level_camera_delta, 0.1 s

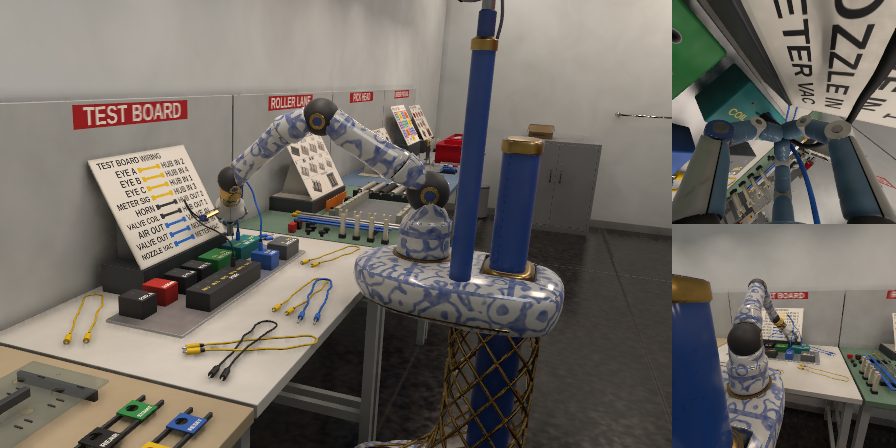R -312 480 1803, -13 71 69, -13 -71 69, 2, tips 0 -10 130, 7 1 134, -10 3 133. Base. Camera 597, 1 25 97, 100 -5 0

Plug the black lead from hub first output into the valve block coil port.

R496503496500500500501t500510493i478491480m520491483 B500500500
